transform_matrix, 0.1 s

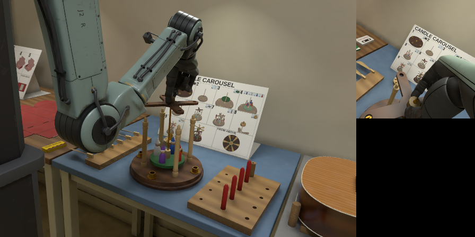R 527 37 271, -2 23 -97, 99 15 1, 7, tips 20 38 148, 21 75 150, 8 54 76, -13 52 67. Base. Camera -276 -415 527, 83 44 -34, 49 -87 7
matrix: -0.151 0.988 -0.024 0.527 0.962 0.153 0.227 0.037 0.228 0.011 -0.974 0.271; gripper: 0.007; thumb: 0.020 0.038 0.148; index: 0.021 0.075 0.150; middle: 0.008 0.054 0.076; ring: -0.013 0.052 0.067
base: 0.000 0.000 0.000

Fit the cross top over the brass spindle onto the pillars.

matrix: -0.151 0.988 -0.023 0.527 0.962 0.152 0.227 0.037 0.228 0.012 -0.974 0.266; gripper: 0.000; thumb: 0.022 0.049 0.145; index: 0.023 0.064 0.147; middle: 0.008 0.053 0.077
